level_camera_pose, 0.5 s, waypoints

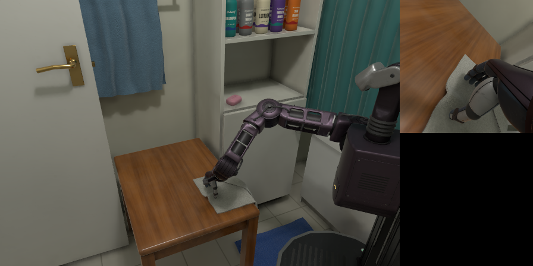R 32 766 889, 0 100 0, -38 0 92, 60, tips 13 3 104, 18 75 105, 3 76 105, -10 76 102, -23 77 91. Camera 1299, -1 49 87, 100 2 0
R508692472500600500462500592060t500500500i500500500m500500500r500500500l500500500

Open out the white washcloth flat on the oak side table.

R508696472
